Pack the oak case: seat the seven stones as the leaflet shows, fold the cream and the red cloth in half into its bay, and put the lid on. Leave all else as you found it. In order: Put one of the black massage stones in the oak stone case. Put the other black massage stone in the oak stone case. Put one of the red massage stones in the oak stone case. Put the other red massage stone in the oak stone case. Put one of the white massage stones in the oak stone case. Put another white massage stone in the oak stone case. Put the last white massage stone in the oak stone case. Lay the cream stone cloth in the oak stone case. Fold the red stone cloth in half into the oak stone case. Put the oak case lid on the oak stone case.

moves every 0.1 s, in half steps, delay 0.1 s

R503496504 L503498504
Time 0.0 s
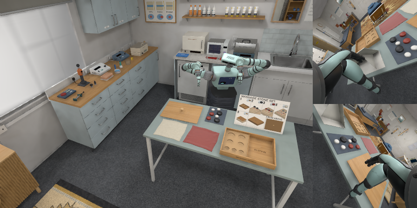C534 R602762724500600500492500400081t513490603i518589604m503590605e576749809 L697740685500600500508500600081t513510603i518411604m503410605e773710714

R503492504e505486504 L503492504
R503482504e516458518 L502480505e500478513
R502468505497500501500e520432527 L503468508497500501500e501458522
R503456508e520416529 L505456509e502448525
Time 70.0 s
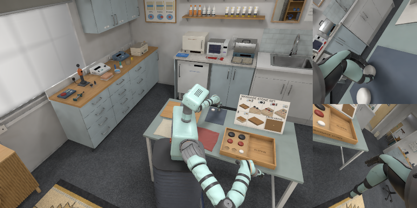C534 R634773426500600500597500526081t513490603i518589604m503590605e561730360 L651814667500600500433500426027t513481605i518442605m503442605e575759604

L493438486
L493424464498504499500
L490426440498508499500t501483496i499511497
L491450416500512500500m500506498
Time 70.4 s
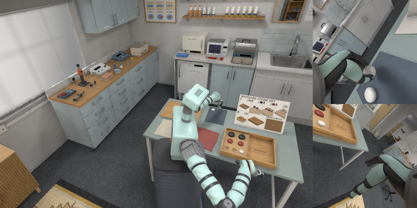C534 R634773426500600500597500526081t513490603i518589604m503590605e561730360 L651802663500600500431500427026t513481604i518442605m503442605e571760605

L492478399500514500500
L493494393498516499500
L493500393497516501500
L491500392497516501500
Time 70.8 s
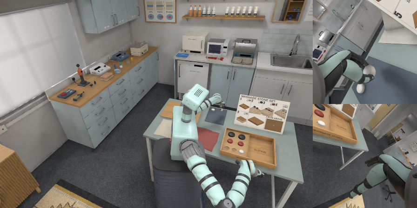C534 R634773426500600500597500526081t513490603i518589604m503590605e561730360 L650797642501600501424501435026t513481605i518442605m503443605e562769601

L491498392497518501500
L492498390499518502500
L492500390499516502500
L491498392497516501500
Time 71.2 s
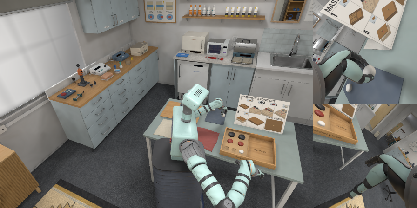C534 R634773426500600500597500526081t513490603i518589604m503590605e561730360 L648797620500600501417501445026t513481605i518442605m503443605e557777594

L491498392497516501500
L492500390500516500500
L492500390500518500500
L492498390497518501500
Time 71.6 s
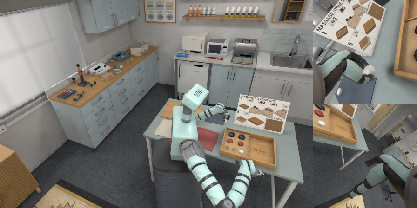C534 R634773426500600500597500526081t513490603i518589604m503590605e561730360 L647797597501600501411501455026t513481605i518442605m503443605e556782587

L491498392497516501500
L491500392499516502500
L493500393499516502500
L493498393498518499500
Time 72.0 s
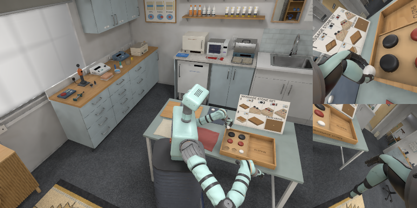C534 R634773426500600500597500526081t513490603i518589604m503590605e561730360 L645798573500600500406500466026t513481605i518442605m503443605e556787577

L491498392500518500500
L490498394500516500500
L490498394497516501500
L491498392499516502500
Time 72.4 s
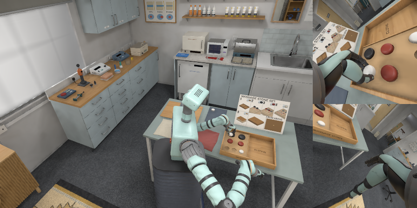C534 R634773426500600500597500526081t513490603i518589604m503590605e561730361 L644797551500600500402501478026t513481605i518442605m503443605e558790567

L493498393500516500500e531496481
L492500395498516499500e537490497
L490506403500516500500e536488499
L491526430500512500500e524490509
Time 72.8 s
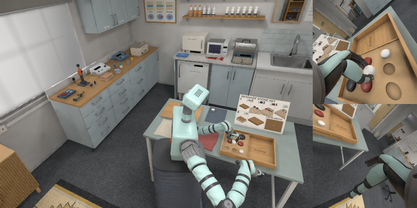C534 R634773426500600500597500526081t513490603i518589604m503590605e561730361 L643798528500600500401500490026t513481605i518442605m503443605e563790559

L494542460e510494520
L497532483497502501500
hold
L496500498
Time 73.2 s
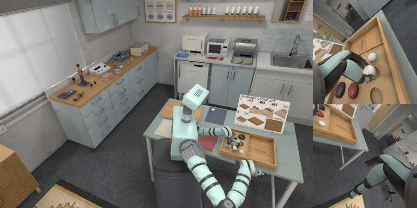C534 R634773426500600500597500526081t513490603i518589604m503590605e561730361 L642804520500600500400500494026t513481605i518442605m503443605e564790560

hold
hold
hold
L498514499
L497528496t500483495
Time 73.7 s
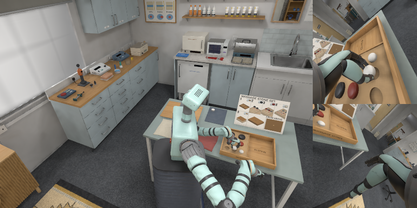C534 R634773426500600500597500526081t513490603i518589604m503590605e561730361 L642804520500600499400500494026t513481605i518442605m503443605e564790560

L496528498
L496518498
L496510498
hold
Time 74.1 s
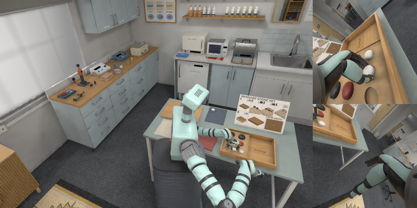C534 R634773426500600500597500526081t513490603i518589604m503590605e561730361 L642810520500600500400500494026t512481604i518442605m503443605e562790562

hold
Lt501487497i500509498m501505499
L497498496t500496500i500503500m500502500
Lt500501500i500499500m500499500
Lt500501500i500499500
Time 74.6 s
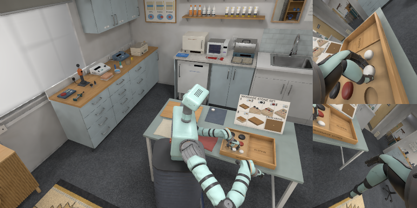C534 R634773426500600500597500526081t513490603i518589604m503590605e561730361 L642810520500600500400500494027t512482605i518442606m503442605e562790562

L496498498t500501500i500498500m500498500
L496492498t500502500i500497500m500497500
L497470501t500505500i500494500m500494500
L497446507502500501500t501507500i500491500m500491500
L496444538502496501500
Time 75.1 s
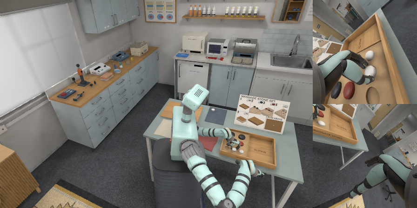C534 R634773426500600500597500526081t513490603i518589604m503590605e561730361 L642807520500600499400500494034t511485605i518438606m503438605e563790561

L495458568503492499500e504492533
L493476590503488499500e495490553
L491492600500486500500e487490560
L493498600500486500500e482488562
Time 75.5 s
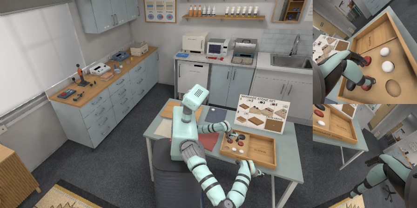C534 R634773426500600500597500526081t513490603i518589604m503590605e561730361 L642798531500600500401500490046t512490605i518431606m503431605e562789565

L493498600502488501500m501500500e483484560
L493498600502488501500e483482560
L492500598502486501500e482480558
L492498598502486501500e484478554
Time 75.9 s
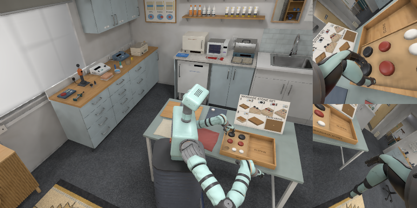C534 R634773426500600500597500526081t513490603i518589604m503590605e561730360 L641798557500600500402500479047t512491605i518431606m504431605e555787577

L493498600501488498500
L493500600501486498500
L493498600502486501500
L491498600502486501500
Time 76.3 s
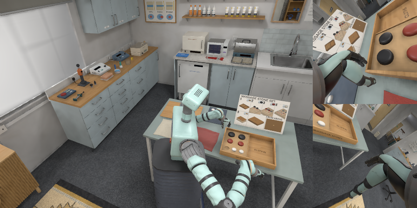C534 R634773426500600500597500526081t513490603i518589604m503590605e561730361 L640798579500600500405500469047t512491605i518431606m504431605e549783587

L491498600503486499500
L493498600501488498500
L494498599500488500500
L491498600502486501500
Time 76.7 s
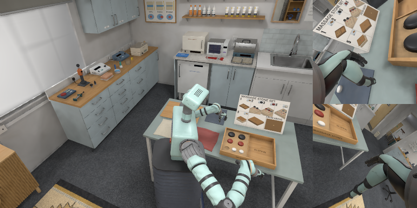C534 R634773426500600500597500526081t513490603i518589604m503590605e561730360 L639798602500600500408500460047t512491605i518431606m504431605e545778595

L491498600503486499500
L492496598501486498500
L492496598501486498500
L491498600503486499500
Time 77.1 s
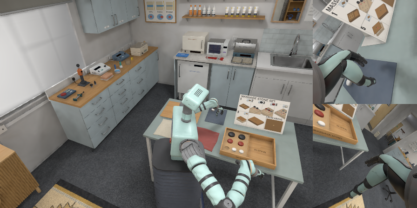C534 R634773426500600500597500526081t513490603i518589604m503590605e561730360 L637798625499600500413499451047t512491605i518431606m504431605e544773601

L493498600502488501500
L494498599502488501500
L492498598503486499500
L491502595503486499500
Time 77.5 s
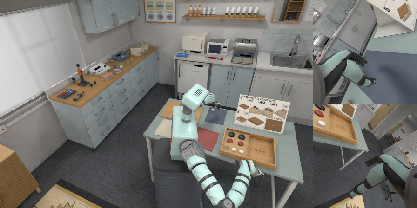C534 R634773426500600500597500526081t513490603i518589604m503590605e561730360 L637798647499600499418499443047t512491605i518431606m504431605e547767607

L490512588503486499500
L492532556
L493548523
L495534502
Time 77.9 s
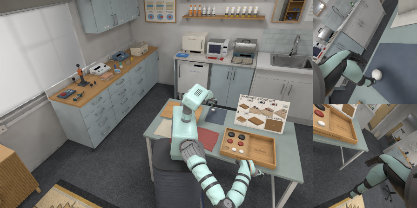C534 R634773426500600500597500526081t513490603i518589604m503590605e561730360 L635802666500600500423500436047t512491605i518431606m504431605e553762610

L496510494
hold
hold
L496516494t500497500i500503500m500503500
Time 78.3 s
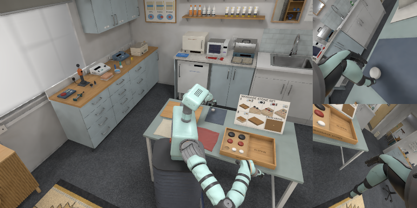C534 R634773426500600500597500526081t513490603i518589604m503590605e561730360 L635806667500600500423500436047t512491605i518431606m504431605e554762609

L496536494498500499500t500495500i500505500m500505500
L497534492m500505500
L495524491t500495500i500505500m500505500
L494512493t500496500i500506500m500505500
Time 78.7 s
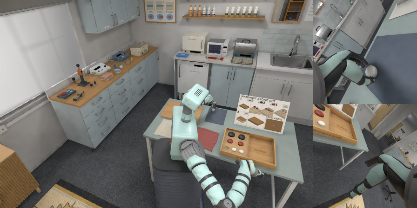C534 R634773426500600500597500526081t513490603i518589604m503590605e561730360 L636812667500600500423500436039t513487605i518435606m504435605e555764608

Lt500496500i500506500m500505500
Lt500496500i500506500m500505500
Lt500495500i500500499m500505500
Lt500499500i500502500m500501500
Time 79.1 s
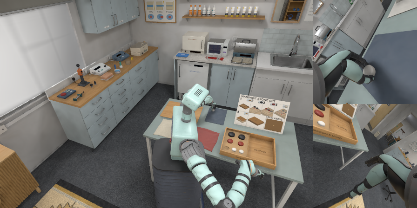C534 R634773426500600500597500526081t513490603i518589604m503590605e561730360 L635814667500600500423500436030t513483605i518441606m504441605e556764607

Lt501493499i499506499m500502499
Lt501487497i499510498m500504498
L496492494t501483496i499512497m500505498
L496466494
L495440491t501483495i500513496m500506498
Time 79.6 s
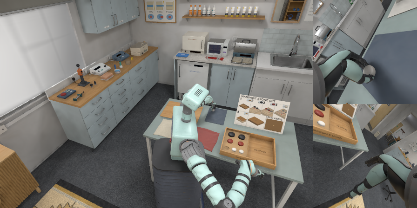C534 R634773426500600500597500526081t513490603i518589604m503590605e561730360 L635814667500600500423500436027t513482605i518442605m504442605e556764607

L494430475500504500500
L494430455500512500500i500512497
L495452436500524500500
L493476420497532501500e495514491
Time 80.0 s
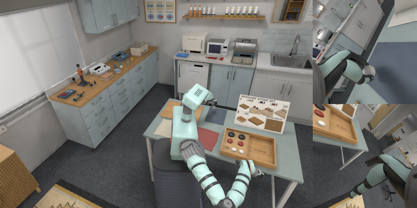C534 R634773426500600500597500526081t513490603i518589604m503590605e561730360 L635802664500600500422500438026t512482604i518443605m504442605e551763609

L494490409497534501500
L495496403498536499500
L493500402498536499500
L493500402497536501500
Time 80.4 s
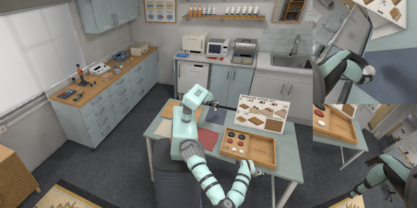C534 R634773426500600500597500526081t513490603i518589604m503590605e561730360 L635797644500600501408500460026t512481604i519443606m504442605e543767607

L492500399497536501500
L494498400498536499500
L493500402498536499500e510512489
L493500402497538501500e514512489
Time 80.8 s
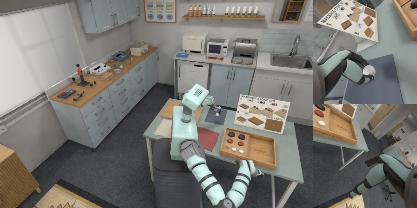C534 R634773426500600500597500526081t513490603i518589604m503590605e561730360 L634797623500600501401500486026t512481604i519443606m504442605e538769606

L493500402497538501500t503483496
L493498402497536501500
L493498402500536500500
L493498402498536499500e527510490
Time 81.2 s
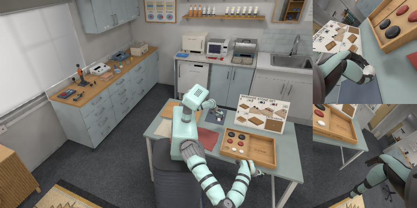C534 R634773426500600500597500526081t513490603i518589604m503590605e561730360 L633798603500600500401500513026t513481604i519443606m504442605e537770604

L494498400497536501500e532512488
L494500400497536501500e536510488
L494500400498536499500e540510490
L493498402500536500500e543510489
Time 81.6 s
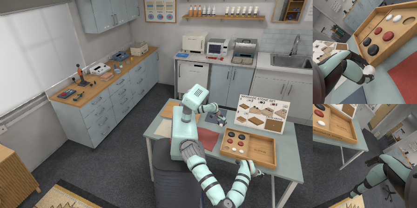C534 R634773426500600500597500526081t513490603i518589604m503590605e561730361 L632798582500600500408500539026t513481604i519443606m504442605e540772602

L495498403500536500500e548510487
L494498400497538501500e552510483
L494498400497536501500e554512479
L494498400498536499500e557510478
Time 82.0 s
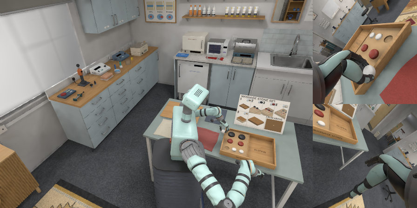C534 R634773426500600500597500526081t513490603i518589604m503590605e561730360 L631798561500600501422499562026t513481604i519443606m504442605e547774600

L493498402500536500500e559510472
L493498402500536500500e562510467
L493500402498536499500e561510464
L494506409497534501500e555510462
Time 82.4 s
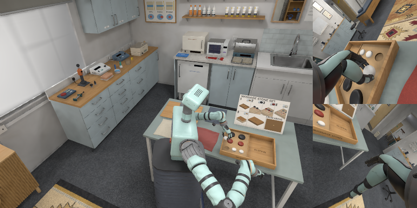C534 R634773426500600500597500526081t513490603i518589604m503590605e561730361 L630798540500600501441499580026t513481604i519443606m504442605e557776594

L495526436499524502500e530514463
L495540464500512500500e505518469
L494530484
hold
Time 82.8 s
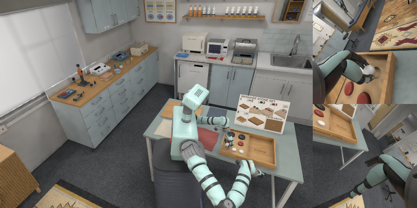C534 R634773426500600500597500526081t513490603i518589604m503590605e561730361 L630803526499600501456499590026t513481604i519443606m504442605e563780587

hold
hold
L499512497
L500526496
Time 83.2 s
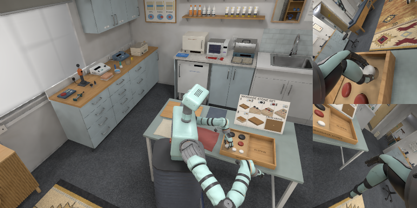C534 R634773426500600500597500526081t513490603i518589604m503590605e561730360 L629804526500600500456500590026t513481604i519443606m504442605e563781586

L497526496
L495518496
L496510498
L496502498
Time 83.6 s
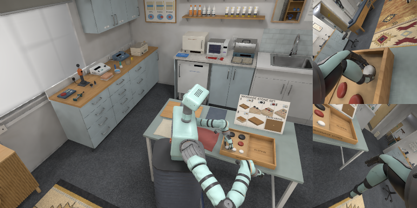C534 R634773426500600500597500526081t513490603i518589604m503590605e561730360 L630810526500600500456500590026t513481604i519443606m504442605e561782585

hold
hold
Rt500505501i500495501m500494500 L496500498500502500500t500491498i499506498m500503499
R497498496t500511501i500489501m500489500 L496498498t500499500i500500501m500501500
Rt500507502i500496501m500496500 Lt500501500i500499500m500499500
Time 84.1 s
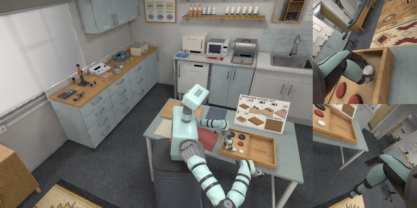C534 R634773426500600500597500526081t513491604i518588605m503588605e561730360 L629810526500600500457500590026t513482604i518443606m504442605e560782585

Rt500518502i500489501m500494500 Lt500501500i500498500m500498500
Rt500503500i500497500 Lt500501500i500498500m500497500
R496500500500498500500t500499499 L497496496t500502500i500497500m500497500
R492504523500488500500t500495498 L497490496t500508500i500489499m500492500
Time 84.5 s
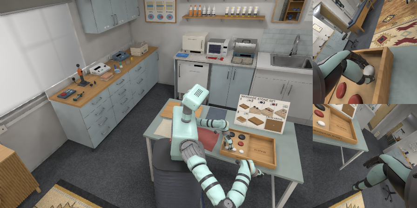C534 R634773426500600500597500526059t513506606i518576606m504579605e561730360 L629810526500600500457500590031t513484604i518440606m503440605e560782585

R487510547502476501500t500508500i500494500m500495500 L498484499t500513500i500486499m500487500
R483514560502468501500t500499500i500500499m500499500 L498478499t500514500i500485500m500485500
R482514567501464498500t500498500 L498474499t500509500i499491500
R481514568501464498500i500504500m500502500 L499470497t500504500e519492502
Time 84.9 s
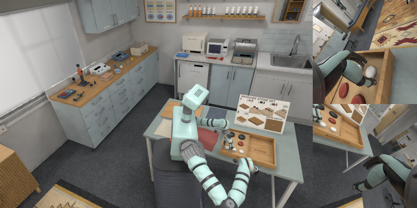C534 R633774434500600500593500538058t513505605i518574606m504576605e565734363 L630807526500600500457500590051t513493605i518429605m503430605e562781586

R480514570500464500500 L502468501
R481514568502464501500 L506468505
R483514569502464501500 L512468508
R483516569502464501500 L516474512
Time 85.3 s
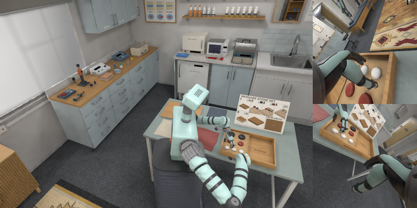C534 R629778451500600500577500564064t513501605i518578606m504577605e573740369 L631800527500600500457500590064t513499605i518422605m503423605e565779588

R481514568501464498500 L521480516
R481514568501466498500 L524486520
R481514568502466501500 L526492521
R481514568502464501500 L526494521
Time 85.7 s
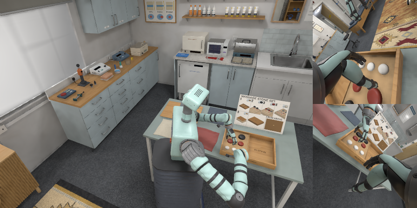C534 R626781467500600500557500582064t513501605i518578606m504577605e581745378 L636796531500600500457500590064t513499605i518422605m503422605e570775590

R483514569500464500500 L526496521501502498500
R481514568500464500500 L526496521
R481514568503466499500 L526496521e521494492
R481512568503466499500 L526496521e522494490
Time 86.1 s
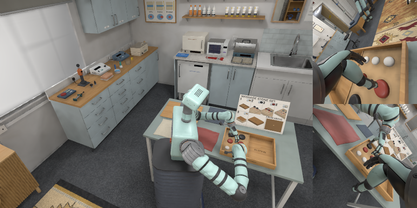C534 R622785483499600499532501595064t513501605i518578606m504577605e590748390 L642795536500600500458500591064t513499605i518422605m503422605e573773591

R481512568500464500500 L525494518e523492493
R481512568500464500500 L525494518
R481514568502466501500 L526496521
R481514568503466499500e522514594 L526496521500502500500
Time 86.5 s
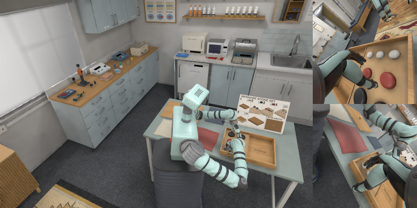C534 R619788497499600499508501600064t513501605i518578606m504577605e596750404 L648794540500600500458500591064t513499605i518422605m503422605e576771591

R481514568501464498500e518510599 L522496519
R481512568501464498500e514504602 L519494516
R481512568503466499500 L517494515
R481512564500468500500 L515496511
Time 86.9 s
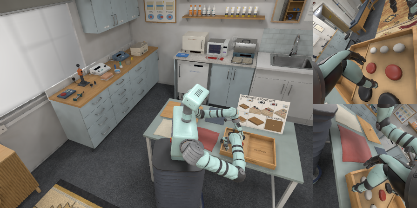C534 R616791515499600500478500597064t513501605i518578606m504577605e600752421 L654794545500600499459500591064t513499605i518422605m503422605e579769591

R483510556500472500500 L510496507
R487506532501482498500 L503498504
hold
R497498496 L497498496
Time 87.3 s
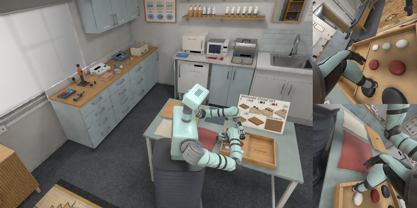C534 R613794527499600499459500591064t513501605i518578606m504578605e600751436 L657794547500600499459500591064t513499605i518422605m503422605e581767591

hold
R497498496
B496501506
B489504517
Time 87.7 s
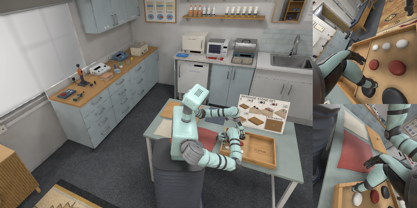C534 R613794527500600500458500591064t513501605i518578606m504577605e600752436 L657794547500600500459500591064t513499605i518422605m503422605e581767591

B482506530
B474508541
B467510551
B462512560
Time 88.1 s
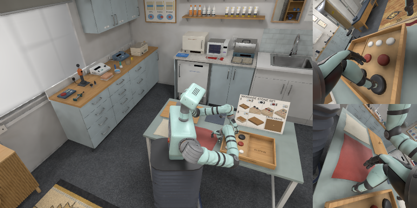C534 R603794537499600500451500587064t513501605i518578606m504577605e597751445 L645794561500600500451500587064t513499605i518422605m503422605e565768598

B458513567
B454513572
B452513575
B451513576
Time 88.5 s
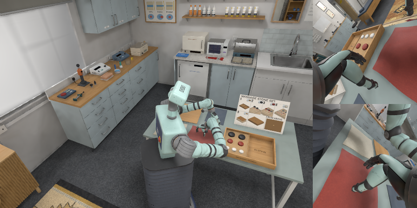C534 R574794558500600499434500576064t513501605i518578606m504577605e587752466 L610794590500600499435500576064t513499605i518422605m503422605e525768610

B452513575
B455514571
B458513565
B462511558
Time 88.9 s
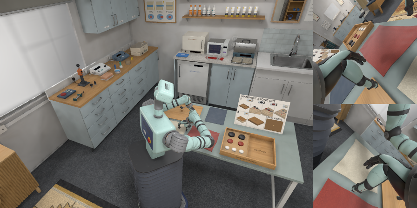C534 R537794574500600499419500559064t513501605i518578606m504577605e571752487 L565794613500600499419501559064t513499605i518422605m503422605e477768613

B468509550
L503498495502500501500 B476507540
B483505529
B491503516
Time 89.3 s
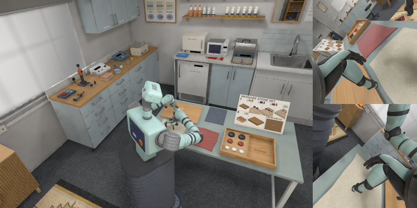C534 R509793578500600500411500546064t513501605i518578606m504577605e557752498 L531793622501600500411501546064t513499605i518422605m503422605e445768609

hold
hold
hold
R496498494
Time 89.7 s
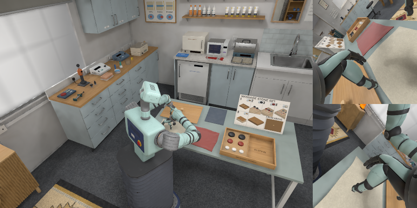C534 R505794580500600499410500543064t513501605i518578606m504577605e554752501 L526794623500600500410500543064t513499605i518422605m503422605e440768608

hold
hold
hold
hold
